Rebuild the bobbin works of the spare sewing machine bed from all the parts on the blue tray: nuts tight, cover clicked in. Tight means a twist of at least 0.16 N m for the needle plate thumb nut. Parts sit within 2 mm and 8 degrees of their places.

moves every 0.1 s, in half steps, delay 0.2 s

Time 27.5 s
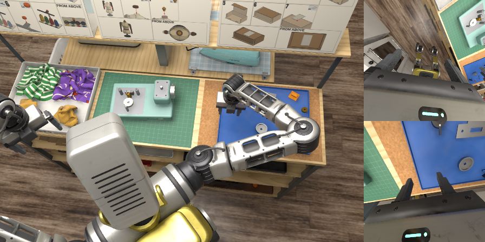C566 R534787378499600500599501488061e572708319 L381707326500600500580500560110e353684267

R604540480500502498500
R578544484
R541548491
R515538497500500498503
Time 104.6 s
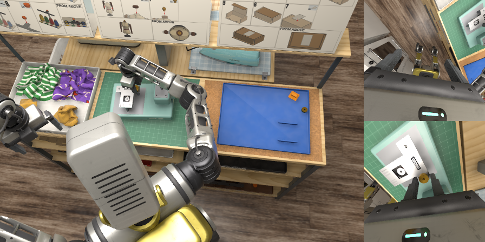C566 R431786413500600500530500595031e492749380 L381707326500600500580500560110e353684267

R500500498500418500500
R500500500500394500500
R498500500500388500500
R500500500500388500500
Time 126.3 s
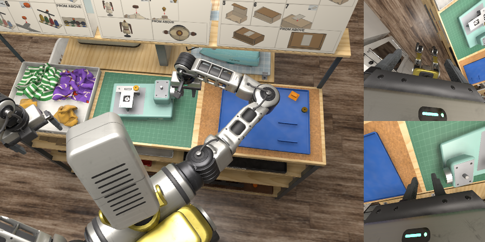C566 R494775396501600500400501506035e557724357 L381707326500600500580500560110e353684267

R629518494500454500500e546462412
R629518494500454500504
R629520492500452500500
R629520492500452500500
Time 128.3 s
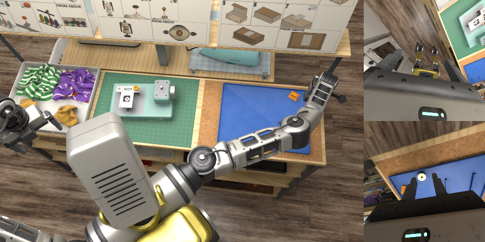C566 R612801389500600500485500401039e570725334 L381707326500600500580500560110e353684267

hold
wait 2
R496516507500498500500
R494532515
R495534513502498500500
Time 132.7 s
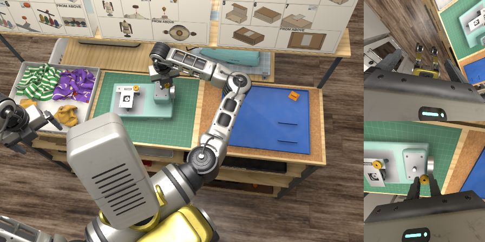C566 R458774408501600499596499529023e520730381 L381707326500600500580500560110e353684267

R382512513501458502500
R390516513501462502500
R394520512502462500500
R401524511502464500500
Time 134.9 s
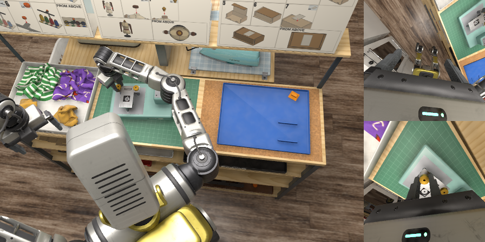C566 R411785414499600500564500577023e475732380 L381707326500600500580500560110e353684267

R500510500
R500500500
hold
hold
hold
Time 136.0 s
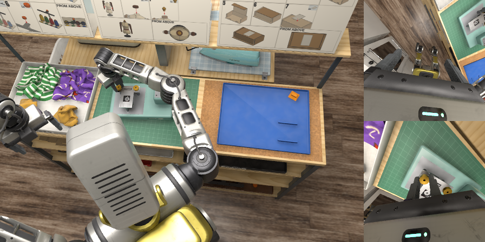C566 R411786414499600500586500551023e475733380 L381707326500600500580500560110e353684267

R500500500498606500500
R500500500498606500500
R502500500498606500500
R502500500498606500500
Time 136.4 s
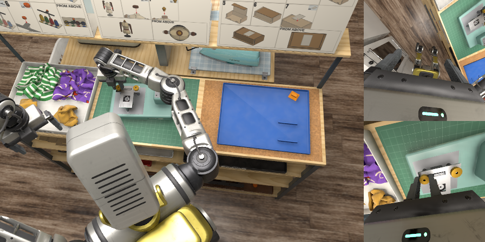C566 R411786414500600500597500475023e474734380 L381707326500600500580500560110e353684267

R502500500498606500500
R500500500500608498500
R500500500499608498500
R500500500498606500500
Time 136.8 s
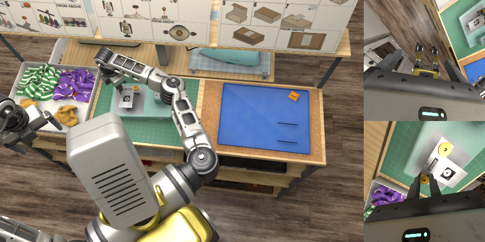C566 R411786414500600500549500413023e474734379 L381707326500600500580500560110e353684267

R500500500498606500500
R500500500498606500500
R500500500498606500500
R500498500498606500504e499512496
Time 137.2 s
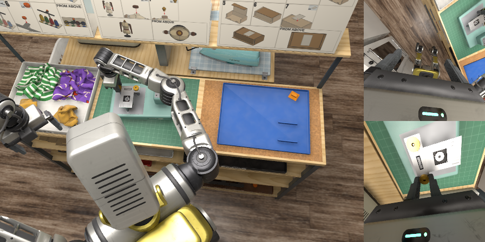C566 R411786414500600500472500404023e474735379 L381707326500600500580500560110e353684267

R500498500498606500500
R500498500498606500500
R500498500500606500500
R500498500500606500500
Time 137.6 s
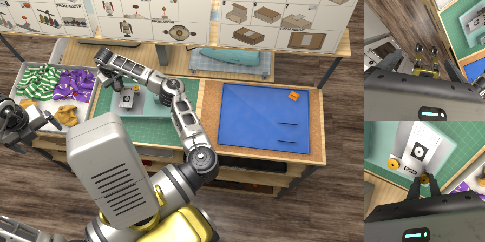C566 R411786414500600500412500453023e474737379 L381707326500600500580500560110e353684267

R502498500500606500500
R502498500500608500500
R502498500498608500500
R502498500498606500500
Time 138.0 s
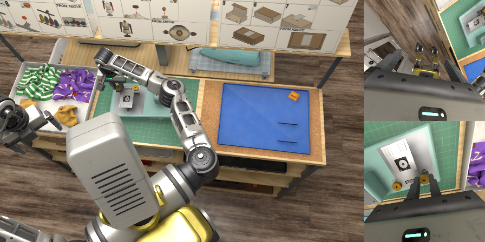C566 R411786414500600500405500531023e474738379 L381707326500600500580500560110e353684267

R502498500498606500500
R502498500500606498500
R502498500499606498500
R502498500498598500500
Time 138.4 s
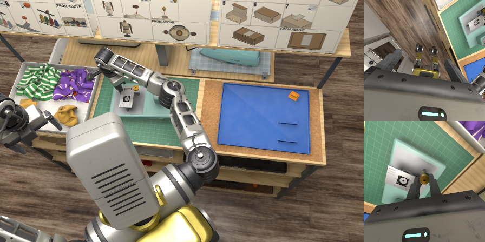C566 R411786414499600500456500590023e473739378 L381707326500600500580500560110e353684267

R502498500500562500500
hold
R502498500500504500500
hold
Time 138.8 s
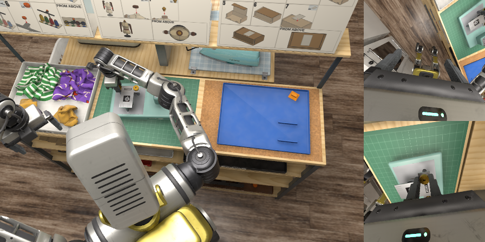C566 R411786414499600500502500600023e473740378 L381707326500600500580500560110e353684267

hold
R502498500500500498515
R502498500500500498508
R500500498500498500500
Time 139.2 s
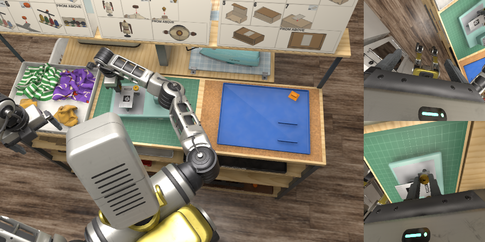C566 R411786414500600500503500600035e473740378 L381707326500600500580500560110e353684267

hold
hold
hold
R500500500500474500500
R500500500500430500500
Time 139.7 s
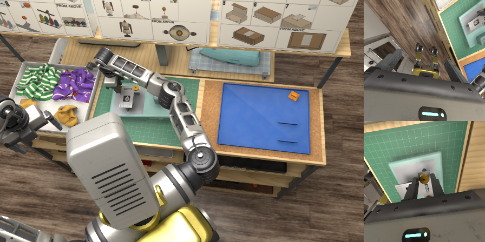C566 R411786414500600500502500600031e473740378 L381707326500600500580500560110e353684267

R500500500500400500500
R500500500500390500500
R500500502502388500500
R500500502502386500500
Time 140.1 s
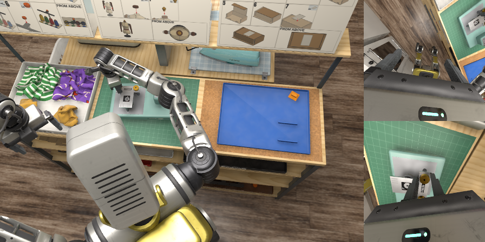C566 R411786414500600500450500586031e473739378 L381707326500600500580500560110e353684267

R500500500500386500500
R500498500500388500500
R500498500500388502500
R500500500500388502500
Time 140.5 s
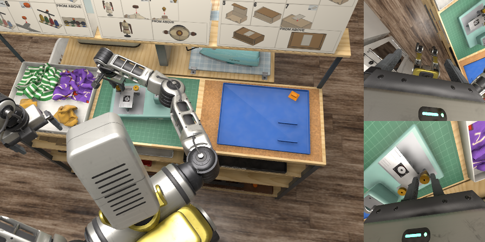C566 R411786414500600500400500509031e474737379 L381707326500600500580500560110e353684267

R500500500502388500500
R500500500502388500500
R500500500500388500500
R500500500500388500500
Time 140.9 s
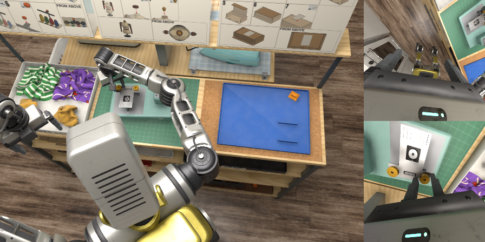C566 R411786414500600500420500439031e474736379 L381707326500600500580500560110e353684267

R498500500502388500500
R500500500502388500500
R500500500500388500500e498502500
R500500500500388500500
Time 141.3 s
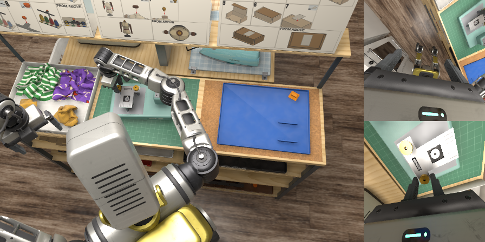C566 R411786414500600500493500400031e474734379 L381707326500600500580500560110e353684267

R500500500500388500500
R500500500500388500500
R500500500500388500500
R500500500500386500500
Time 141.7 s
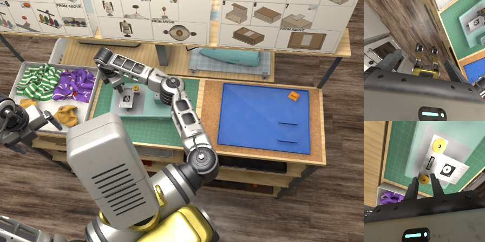C566 R411786414500600500570500428031e474734379 L381707326500600500580500560110e353685267

R500500500500388500500
R500500500502388500500
R500500500501388502500
R500500500500388500500
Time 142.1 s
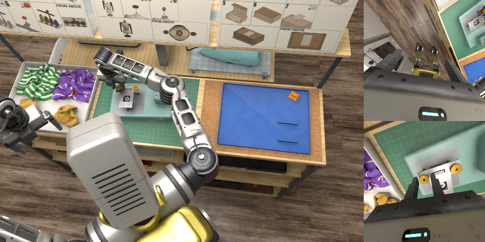C566 R411786414500600500600500504031e475733380 L381707326500600500580500560110e353685267

R500500500500412500500
R500500500500458500500
R502500500500490500486
hold
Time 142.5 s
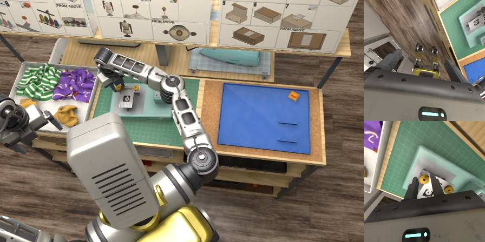C566 R411786414499600500573500569031e475733380 L381707326500600500580500560110e353685267

hold
hold
R500500500500526500493
R500500500500570498500
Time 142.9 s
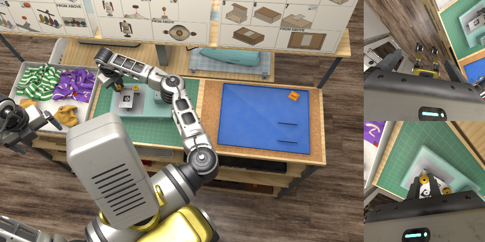C566 R411786414499600500572500569023e475733380 L381707326500600500580500560110e353685267

R500500500498600500500
R500500500498610500500
R502500500500612500500
R502500500500614500500
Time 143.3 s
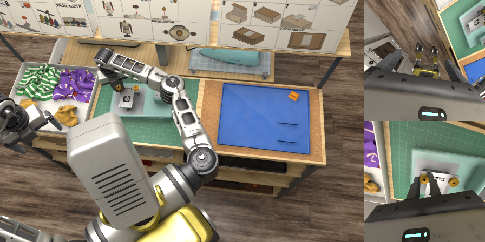C566 R411786414500600500600500500023e474733380 L381707326500600500580500560110e353685267

R502500500498614500500
R502500500498612500500
R502500500498612500500e499512498
R502500500499612498500
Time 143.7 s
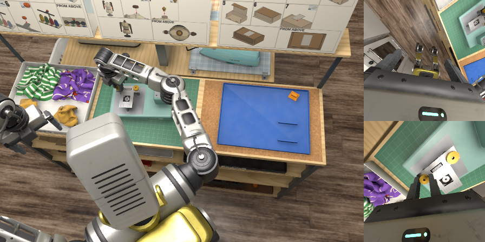C566 R411786414499600500574500433023e475734380 L381707326500600500580500560110e353685267

R502500500499612498500
R502500500500614500500
R502500500500614500500
R502500500498612500500
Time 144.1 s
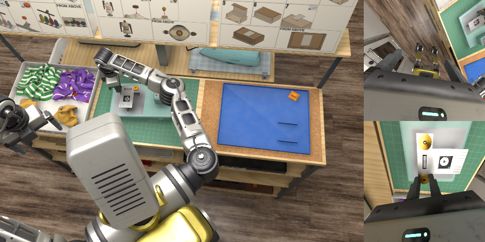C566 R411786414499600500498500400023e474736379 L381707326500600500580500560110e353684267

R502500500498612500500
R502500499498612500500
R502500499498612500500
R502500499498612500500
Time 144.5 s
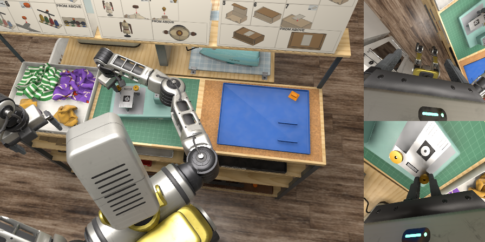C566 R411786414500600501424500435023e474736379 L381707326500600500580500560110e353684267

R502500499498612500500
R502500499498612500500
R500498498498614500500
R500498498498614500500
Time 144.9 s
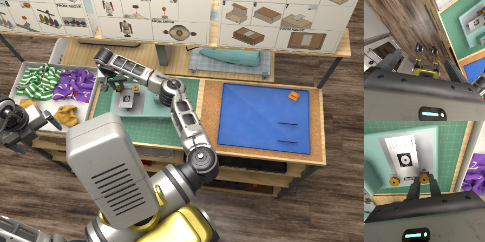C566 R411786414500600500401500513023e474737379 L381707326500600500580500560110e353684267

R500498498498612500500
R500498498498612500500
R500498500498612500500
R500498500498612500500e495510495
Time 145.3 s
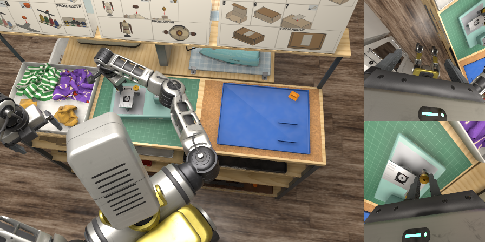C566 R411786414500600500454500589023e474739378 L381707326500600500580500560110e353684267

R500498500498586500500
R500498500500542500500
R500498500500512500500
hold
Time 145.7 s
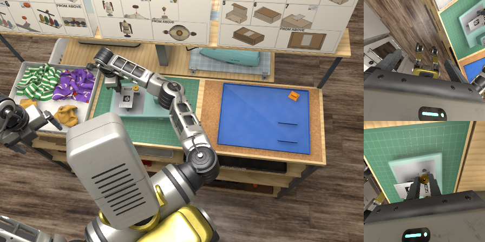C566 R411786414500600500502500600023e473740378 L381707326500600500580500560110e353684267

hold
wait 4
R500496500500500500515
R500496500500500500508
hold
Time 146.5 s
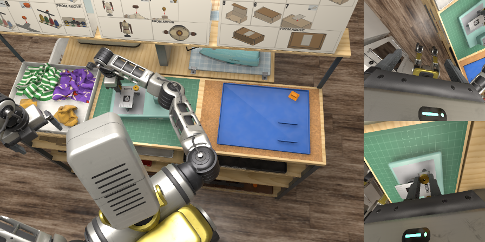C566 R411786414500600500503500600038e473740378 L381707326500600500580500560110e353684267

hold
R500502500500474500500
R500502500500430500500
R502500500500398500500
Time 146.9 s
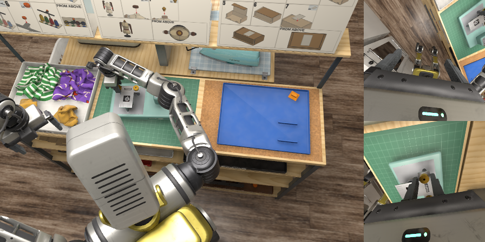C566 R411786414500600500495500600031e473740378 L381707326500600500580500560110e353684267

R500500500500388500500
R500500500502388500500
R500500500502388500500
R500500500500388500500
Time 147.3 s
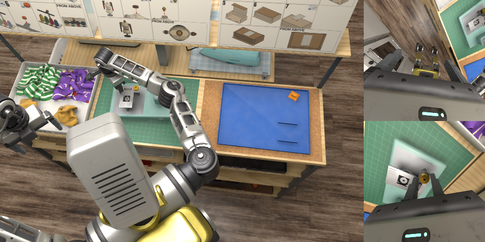C566 R411786414500600500419500558031e473738378 L381707326500600500580500560110e353684267

R500500500500388500500
R498500500500388500500
R500498500502388500500
R500498500501388502500
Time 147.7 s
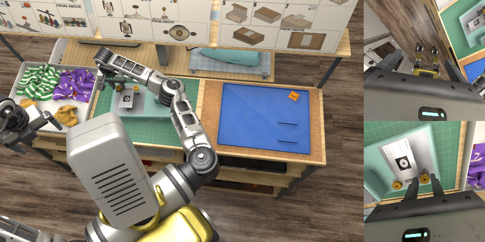C566 R411786414500600500401500488031e474737379 L381707326500600500580500560110e353684267

R500500500500388500500
R500500500500388500500
R498500500500388500500
R500500500500388500500
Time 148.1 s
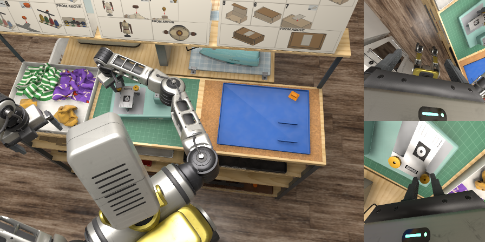C566 R411786414500600500443500418031e474735379 L381707326500600500580500560110e353684267

R500500500500386500500
R500500500501388502500
R500500500501388502500
R502500500500388500500
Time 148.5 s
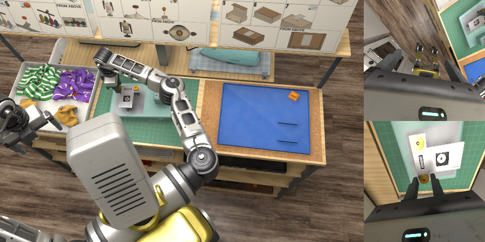C566 R411786414500600500524500403031e474734379 L381707326500600500580500560110e353684267

R500500500500388500500
R500500500500388500500
R500500500502388500500
R500500500502388500500
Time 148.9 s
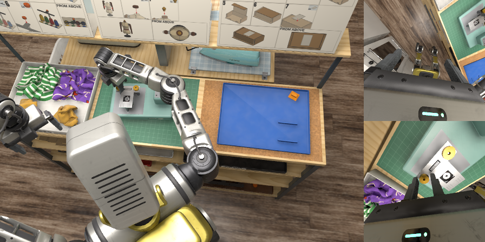C566 R411786414500600500589500454031e475733380 L381707326500600500580500560110e353684267

R500500500500388500500
R500500500500388500500
R500500500500386500500
R500500500500412500500
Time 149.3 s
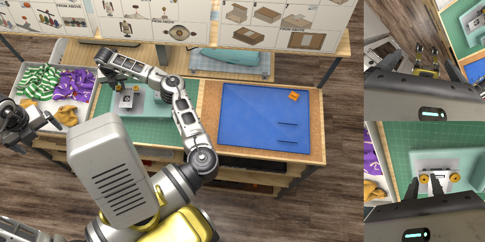C566 R411786414500600500594500535031e475732380 L381707326500600500580500560110e353684267

R500500500500458500500
R500500500502490500486
hold
hold
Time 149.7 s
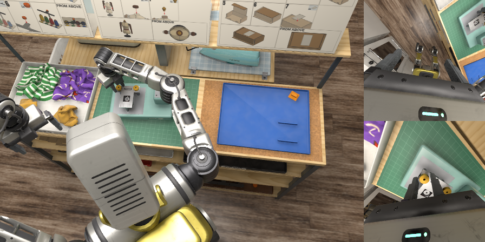C566 R411786414500600500572500569025e475732380 L381707326500600500580500560110e353684267

hold
R500500500498526500500
R500500500498570500493e499508498
R500500500500602500500
